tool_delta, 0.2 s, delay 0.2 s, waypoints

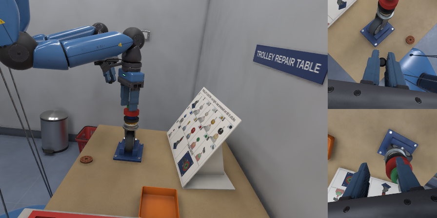R -93 262 761, 1 100 0, -61 0 79, 50. L -202 222 953, 35 82 -45, -79 0 -61, 15. Base. Camera 499, 4 33 94, 99 -12 0

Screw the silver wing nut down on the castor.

R446518502500500500501 L499499500500501500485 B500500500
